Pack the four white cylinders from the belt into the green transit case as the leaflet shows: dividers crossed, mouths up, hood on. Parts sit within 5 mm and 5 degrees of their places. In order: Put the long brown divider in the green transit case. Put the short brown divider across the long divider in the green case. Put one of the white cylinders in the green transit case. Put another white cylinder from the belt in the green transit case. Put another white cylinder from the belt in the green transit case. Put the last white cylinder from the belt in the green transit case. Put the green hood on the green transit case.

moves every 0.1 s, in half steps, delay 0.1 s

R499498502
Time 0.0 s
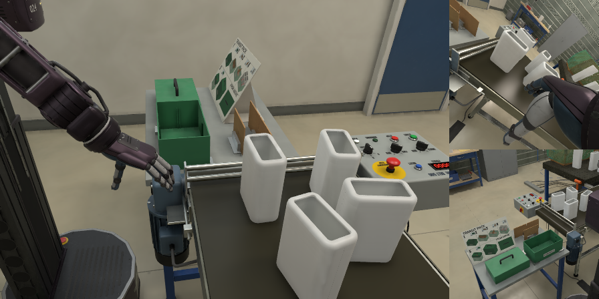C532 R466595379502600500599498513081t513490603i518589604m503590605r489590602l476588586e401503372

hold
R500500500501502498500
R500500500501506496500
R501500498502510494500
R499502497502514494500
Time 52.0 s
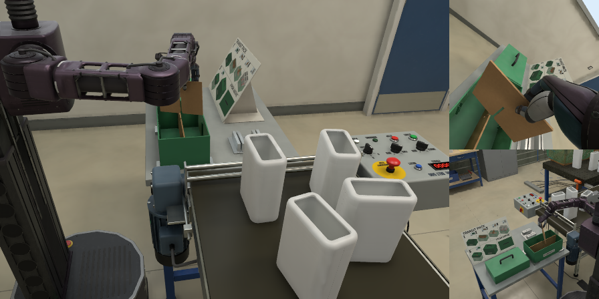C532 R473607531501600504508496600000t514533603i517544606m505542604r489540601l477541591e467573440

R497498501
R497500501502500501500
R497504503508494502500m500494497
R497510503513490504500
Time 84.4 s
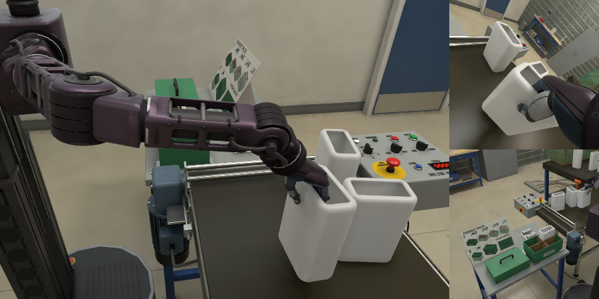C532 R540597375502600500594498533000t514539601i516549605m503548604r490546602l477552591e452551361

R463470616500512500500
R460472613502512501500i501482491r500499500
R456472612502512501500
R454470611502512501500
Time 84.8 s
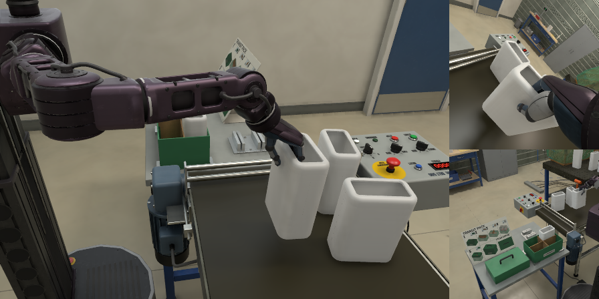C532 R533591397502600499597498526000t514538601i515549605m504548604r490546602l477552591e450548360

R452470611500512500500
R448472610500514500500r500496498e526466529
R445476606502514501500e527460534
R440478605502514501500
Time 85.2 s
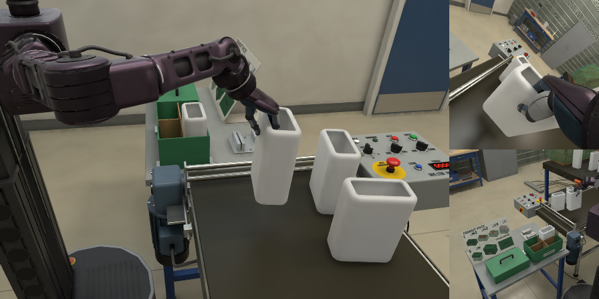C532 R524586419502600499598498517000t514538601i514549604m503547604r490546602l477552591e454543365

R435482605500514500500t502523486r500499500e534456551
R435484605500514500500e537450562
R433486607500514500500e538446573
R429488603502512501500e529432587
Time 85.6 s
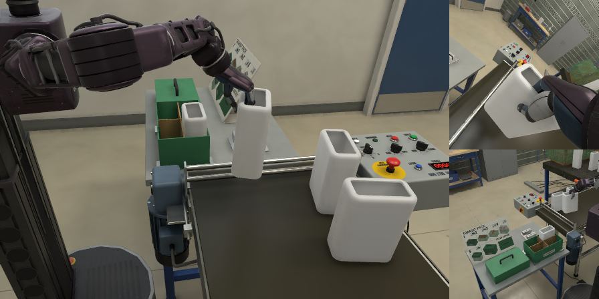C532 R512582439503600499600498508000t514538601i514549604m503547604r489545602l477552591e461534375

R426490600500512500500e521422599
R423490597500512500500e509414612
R422490595500512500500e495412620
R421490590500512500500t501523486i503481491e480416624
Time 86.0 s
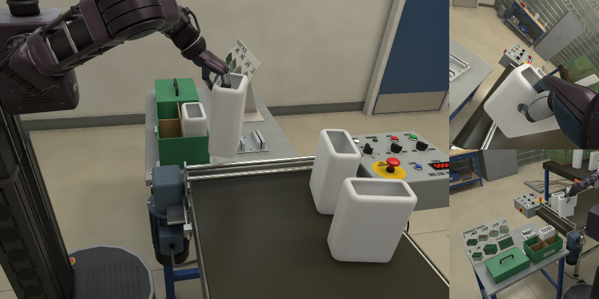C532 R498581459503600499600497499000t514538601i514549604m503547604r489545602l477552591e466519395

R420488588500512500500e471428623
R418486585500510500500e460438619
R416484585502508501500e451446615
R426488575502506501500i501482492e456464597
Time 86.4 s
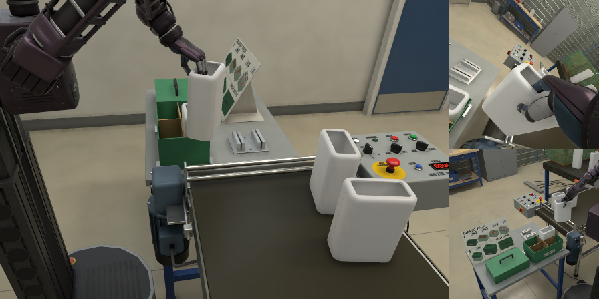C532 R482579477503600499600497491000t514538601i516549604m504547604r489546602l477552591e461505420

R439492560500506500500
R461494538
R482496517i503481491
hold
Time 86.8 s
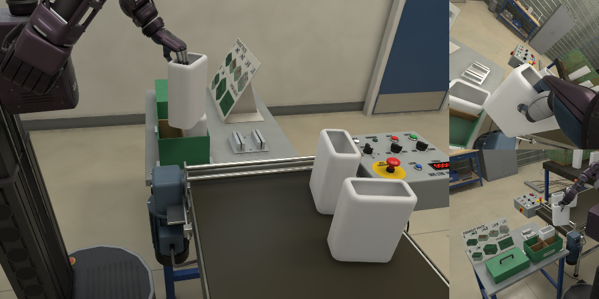C532 R470577489503600499599497487000t513538601i513549604m503547604r489545602l477552591e454499435

hold
hold
R499498502500500500500i500482492
hold
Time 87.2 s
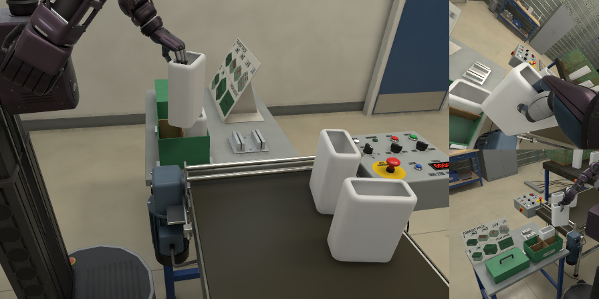C532 R470577489502600499599498487000t513538601i517549605m504548604r489546602l477552591e454499436

B499500504
Ri498484493 B497499517
B495498534
B492497550
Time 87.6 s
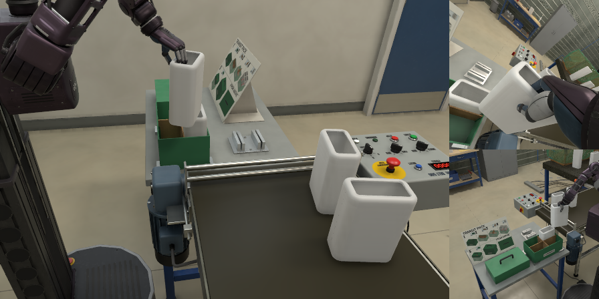C532 R469577491502600499599498489000t514538602i519548605m504548604r489547603l477552591e454499437

B490496560
B490495565
B491495562
B492496554
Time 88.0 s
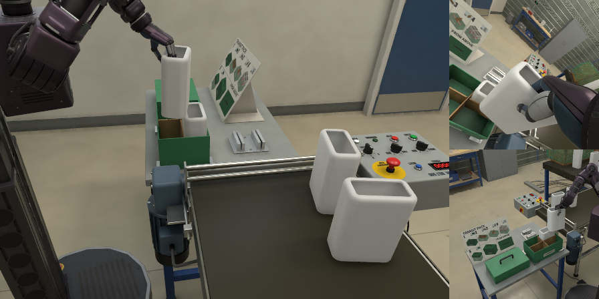C532 R460577502502600500600498504000t514538602i518548605m504548604r489547603l477552591e453499448

B493498541
B496499524
hold
hold
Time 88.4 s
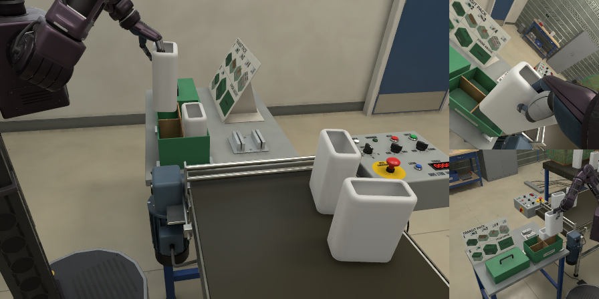C532 R450577511502600500598498519000t514538602i518548605m504548604r489547603l477552591e451499455

R500500500
hold
hold
R496522501501496498500
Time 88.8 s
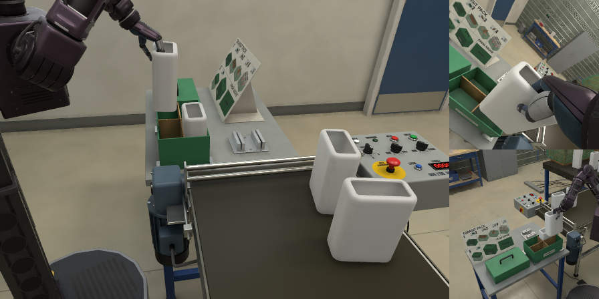C532 R450577511502600500598498519000t514538602i518548605m504548604r489547603l477552591e451499455

R496550499501490496500
R496572501502486494500
R496578501502486492500
R495568503502488492500i498483492
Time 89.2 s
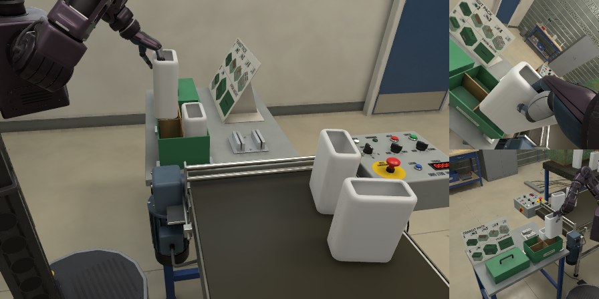C532 R450585511504600501597496524000t514538602i518548605m504548604r489547603l477552591e453503460

R496552501504490495500
R496526501
R496510499
hold
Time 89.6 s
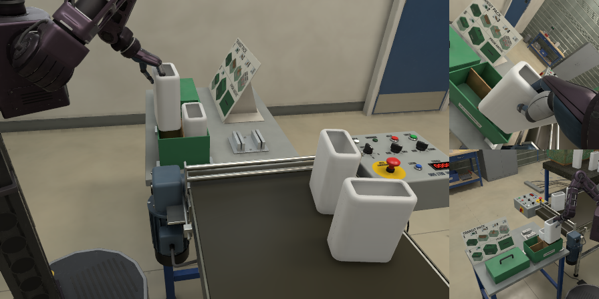C532 R449596511507600503595492530000t514538602i520548605m504548604r489547603l477552591e454509467

hold
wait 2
R500498500
Re494494500
R500498500
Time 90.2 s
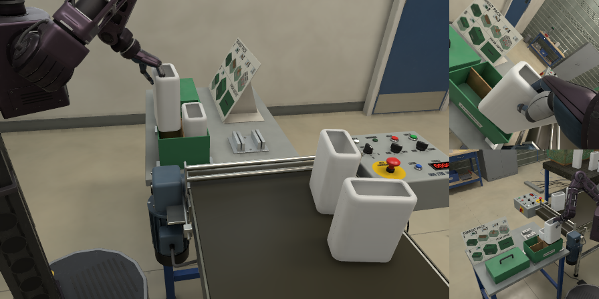C532 R449597511507600503595492530000t514538602i520548605m504548604r489547603l477552591e454509467

hold
hold
R500500500499504497500
R503504499497508497500e503510509
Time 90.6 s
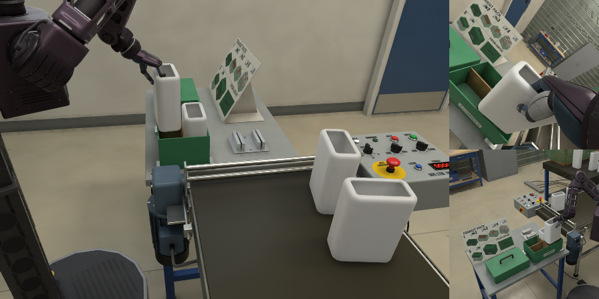C532 R449597511507600503595492530000t514538602i520548605m504548604r489547603l477552591e453508467

R503508497497510497500
R503512497497510497500e509518511
R503512497499510497500e510520509
R501512498499508497500e512520508
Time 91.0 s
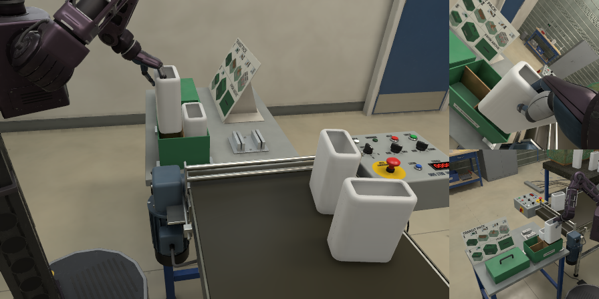C532 R450598511509600501596491526000t514538602i520548605m504548604r489547603l477552591e454511469

R499510497e512518508
R496510499e511516506
R496512499t501524485i497483491m500493496r501496499e511516506
R498512499e511518504
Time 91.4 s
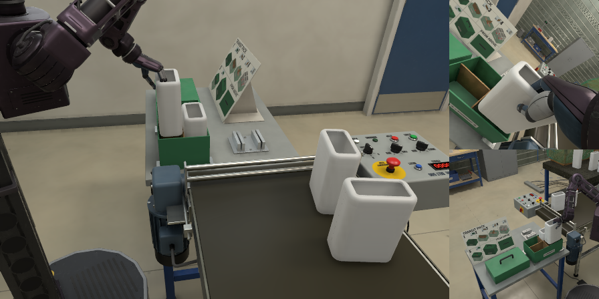C532 R451601510510600500597490521000t514538602i520548605m504548604r489547603l477552591e457515470

R498512499e511518504
R498512499e511518506
R498512499
R498510499
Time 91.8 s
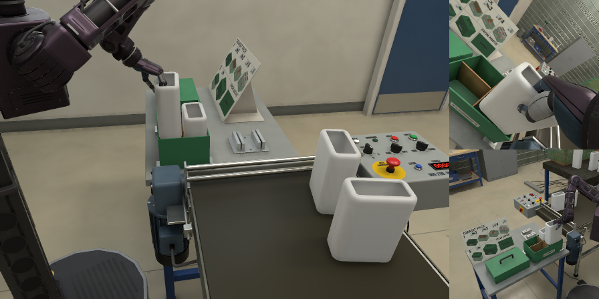C532 R450603510510600500597490521000t513538601i514548604m503548604r490546603l477552591e459518471

R498510499
R498508499
hold
hold
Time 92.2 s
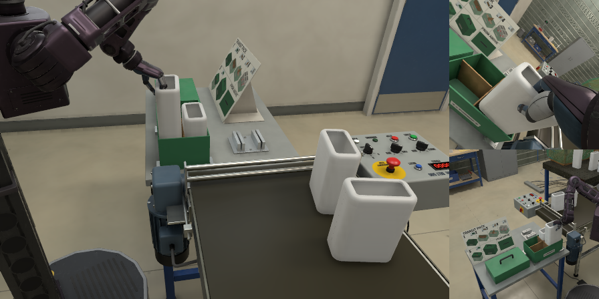C532 R451606510510600500597490521000t513538601i514548604m503548604r490546603l477552591e460520472

hold
R497518501496494499500e511524506
R497540503494490500500e522550511
R497560503496492501500e524566518
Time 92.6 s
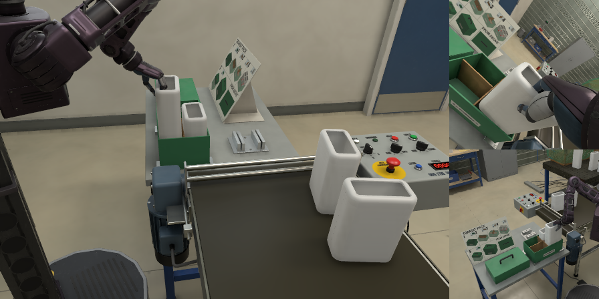C532 R450607510510600500597490523000t513538601i514548604m503548604r490546603l477552591e460522473

R499566502498496499500e516566522
R498570499i503482491r500498499e509564524
R498568499e503560524
R498560499e500550521
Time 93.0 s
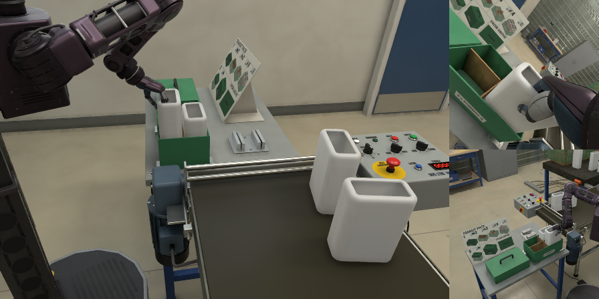C532 R451620511510600498596491527000t513538601i514548604m503548604r490546603l477552591e464535477

R497548501
R496536501
R496528499t501518490i501486494m501495498
R496518499t500507497i501495498m500498499r500499500
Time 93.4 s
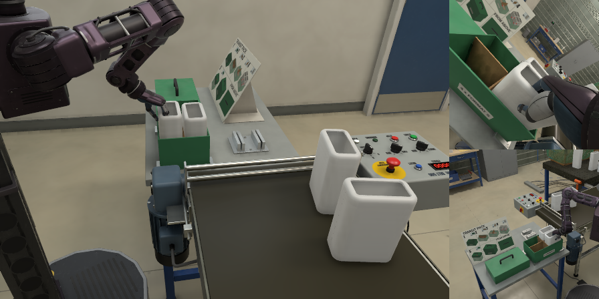C532 R450630511510600498596491527000t513538601i516548604m503548604r489547603l477552591e464544480

Rt500499500i500501500m500501500r500501500l500501500
Rt500497500i499503500m499503500r500504500l500504500
R498500499t500495500i499505500m500505500r500506500l500506500
Rt499478502i499518501m500516501r501515499l500512501
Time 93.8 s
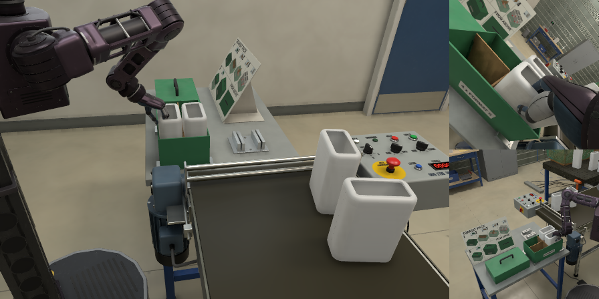C532 R450633511510599498596491527001t513536602i516550604m503549604r489548603l477553591e464546481

Rt499478502i500519500l500510500
Rt500483502i501511500r500509499l500508500
Ri502502500r500507500l500504500
Rl500503500
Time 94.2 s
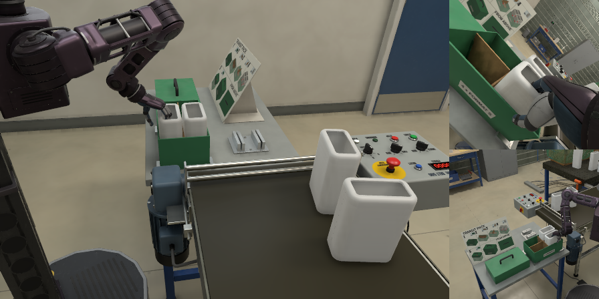C532 R450633511510599498596491527038t512516604i516568605m503564605r490562602l477565592e464546481

Rr500503500
Ri500499500
hold
hold
R497468501
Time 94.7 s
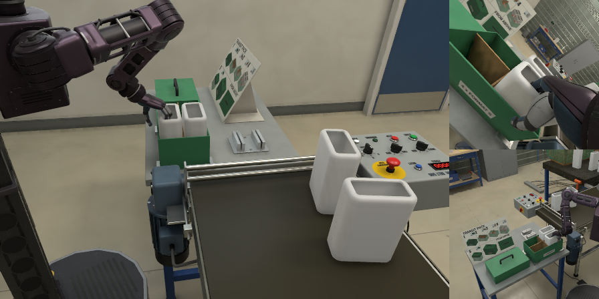C532 R450633511510599498596491527039t513513604i517566605m503565605r490566602l477568592e464546481

R498434499e499442483
R505406497e500414468
R519398491e492394458
R550412482500504500500e505404437
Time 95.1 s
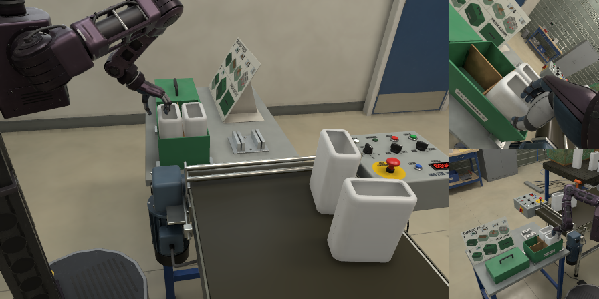C532 R451619510510599498596491527039t513513604i517566605m503565605r490566602l477568592e464536478

R579436470499506502500e525432416
R601460461501508503500e542462402
R611472455501508503500e545478397
R611480455500508500500e537486405
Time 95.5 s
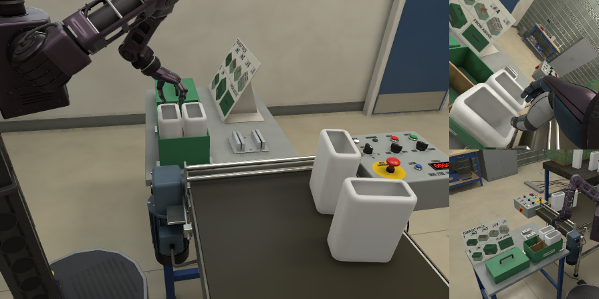C532 R467608504508600498597492523039t513513604i517566605m503565605r490566602l477568592e468522462

R608482457500508500500e537504403
R608482457500508500500e545526392
R607482454502508501500e541536389
R608480450502508501500e531540395
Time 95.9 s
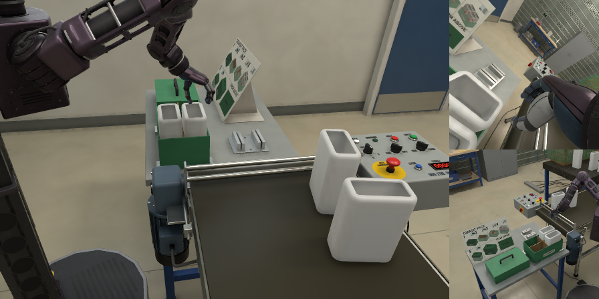C532 R489604495507600498598493518039t513513604i517566605m503565605r490566602l477568592e476522442

R603478447502510501500e522544404
R599478445500510500500e516546409
R596478442500510500500e509542419
R597478440500508500500e504542428
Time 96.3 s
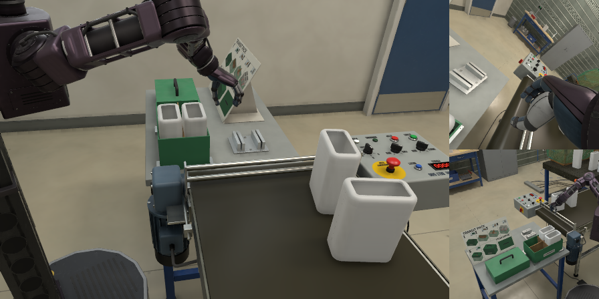C532 R510600484506600498599494511039t513513604i517566605m503565605r490566602l477568592e481531422

R595478440502508501500e500536439
R593478437502510501500e499536449
R595478433502510501500
R591478430500510500500
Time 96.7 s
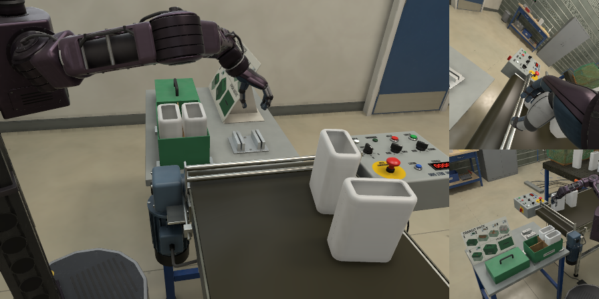C532 R530596472504600499600496505039t513513604i517566605m503565605r490566602l477568592e481538409

R592474428500508500500
R590476428500508500500
R593480425502510501500
R587484423502510501500e506508508
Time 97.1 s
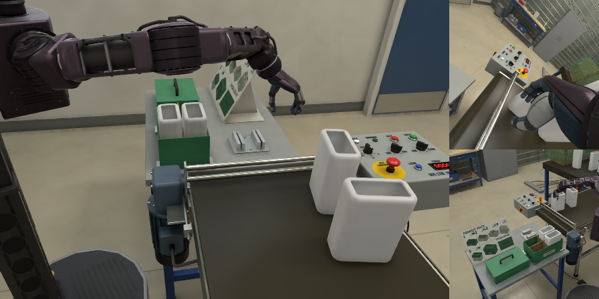C532 R549592457503600499600497499039t513513604i517566605m503565605r490566602l477568592e481541405

R584486422500508500500
R581492423
R575504427501504498500
R555518444
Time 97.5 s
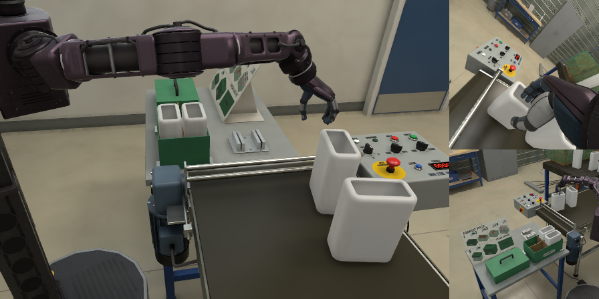C532 R566590441502600500600498495039t513513604i517566605m503565605r490566602l477568592e482544407

R534526467
R512520487
R501508496
hold
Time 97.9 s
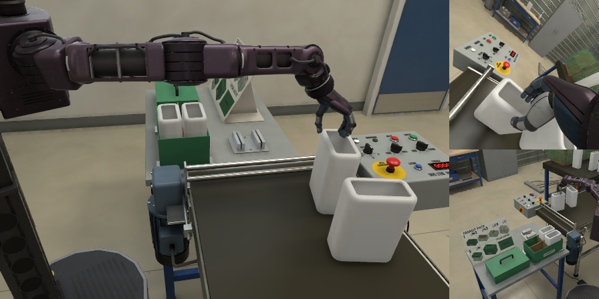C532 R572594435502600500600498494039t513513604i517566605m503565605r490566602l477568592e484549412

hold
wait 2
R495496503
R495496503
hold
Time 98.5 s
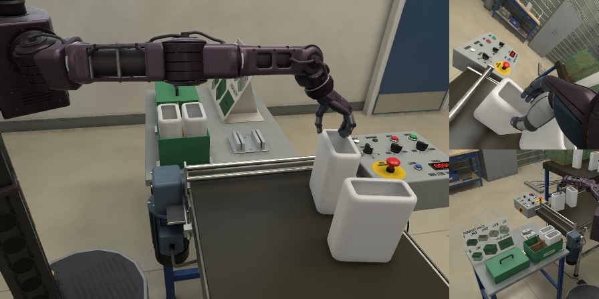C532 R572594435502600500600498494039t513513604i517566605m503565605r490566602l477568592e484549412

hold
R496520501
R494542500t500505500i500495500m500495500r500495500l500495500
R492556498
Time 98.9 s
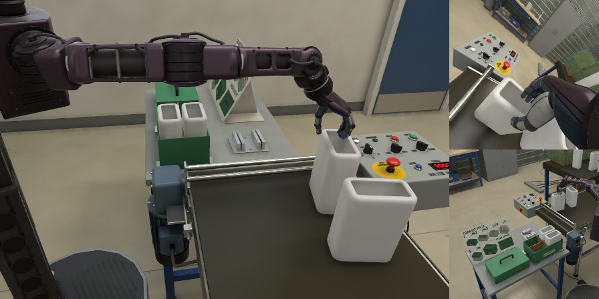C532 R572597435502600500600498494039t513514604i517566605m503565605r490566602l477568592e484550412

R493556496498500499500i500495500r500495500l500495500
R493550496t500504500i500495500m500496500r500495500l500495500
R494546500t500502500i500499500m500499500
R496528501t501513497i500494499m500496499e503508509
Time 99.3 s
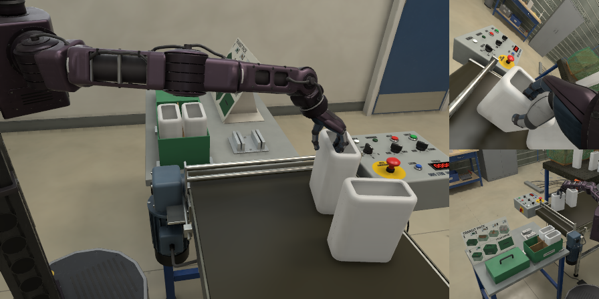C532 R571608434502600499600498494028t513519604i517559605m503559605r490560602l477561592e485555411

Rt500504500i500498500m500499500e504500508
Rt501514496i500491498m500496499
Rt499500500i500499500m500499500r500495500l500495500
Rt501510497i500494498m500496499r500494500l500494500
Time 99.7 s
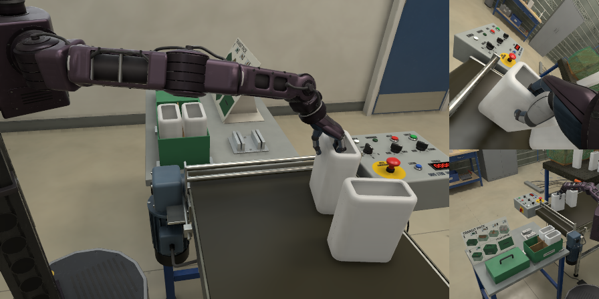C532 R571610434502600499600498494013t514529603i517553604m503557604r490558602l477559592e485556412

Rt499492502i500499501m500497501l500495500
Rm500497501r500495500l500495500
Rm500497501r500495500l500495500
Ri500497501m500495500r500495500l500495500
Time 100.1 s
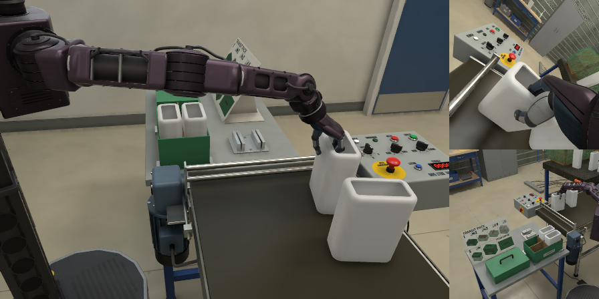C532 R571610434502600499600498494015t513524604i517551605m503553605r490551602l477553592e485556412

Rm500495500r500495500l500495500
Ri500495500m500495500r500495500l500495500
Ri500494500m500495500r500495500l500495500
Ri500494500m500495500
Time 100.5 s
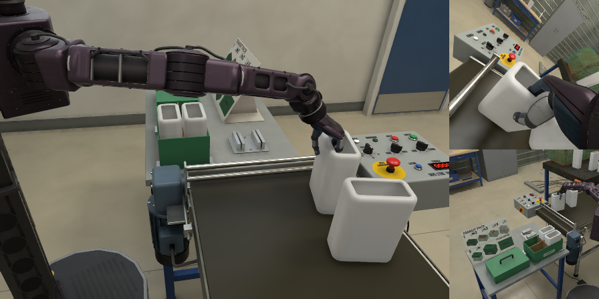C532 R571610434502600499600498494013t512522604i517548606m503548605r490545602l477546592e485556412

Ri500495500m500495500
Rt501515496i500492496m501497498
Rt503528490i499486493m501494496
Rt504535484i498483490m501492495r500496500l500498500
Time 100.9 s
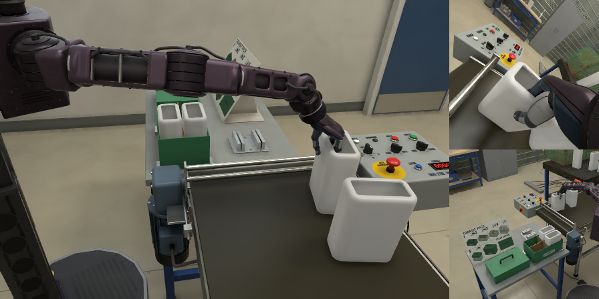C532 R571610434502600499600498494001t513528603i517540604m504542604r490542602l477544592e485556412

Rt504528486r501493497l500496500
Rt504528486i498482490m500492496r501494497
Rm500492496r501493496
Rr501495498
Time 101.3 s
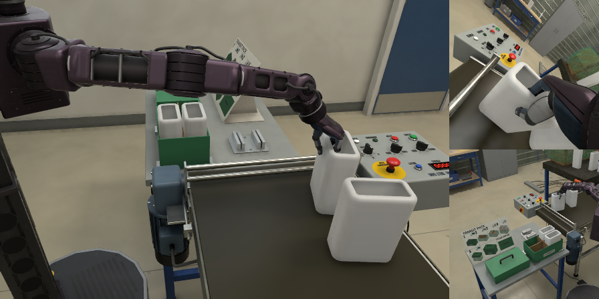C532 R571610434502600499600498494000t513531603i518541604m504541604r490540602l477541592e485556412

Rt503528485r501496498l501499499
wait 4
R496496499
hold
hold
hold
R496466501
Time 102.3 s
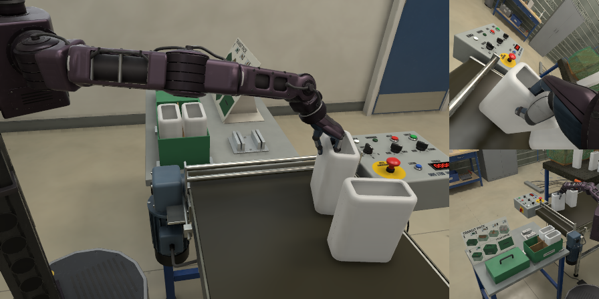C532 R571610434502600499600498494000t514531603i518541605m505541604r490540602l477540591e485556412

R497434501
R495402503i497480489l501500500
R492388506
R486380512
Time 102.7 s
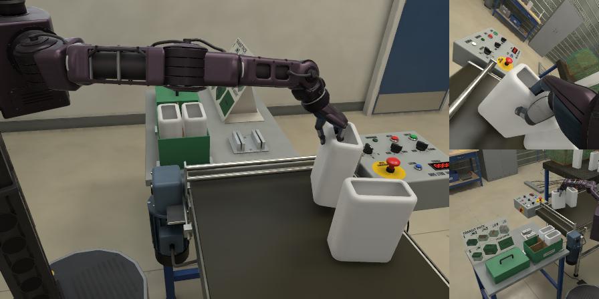C532 R571600434502600499600498494000t514531603i518541605m505541604r490540602l477540591e484551411

R479384521
R463398537500498500500e487446494
R450416553e486448491
R431446571500496500500e487456488
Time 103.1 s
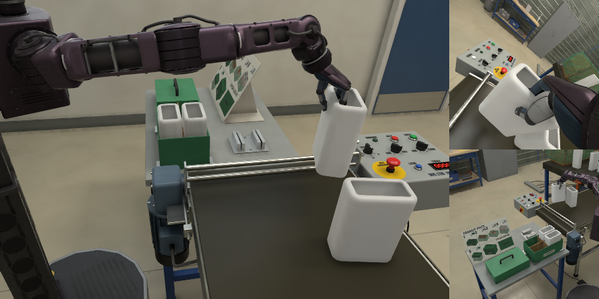C532 R568578438503600499600497494000t514531603i518541605m505541604r490540602l478540591e482541410

R421470584500494500500
R418488592500492500500
R422492593500492500500
R421494590499492502500
